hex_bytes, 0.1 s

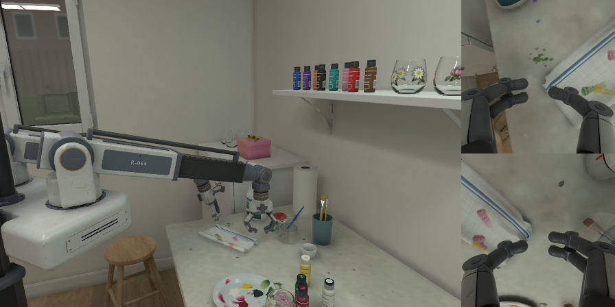R 106 596 1126, 0 100 0, 100 0 9, 29, tips 0 -23 129, 12 22 131, -12 22 131. L -78 594 1282, 30 94 14, 11 11 -99, 28, tips 0 23 130, 12 -22 130, -12 -22 130. Camera 639, -1 23 97, 100 3 0

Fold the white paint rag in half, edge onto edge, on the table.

800800800800800800C5680080080080080080080080080080A7FE7FD800800800C61800800800800800800800800800
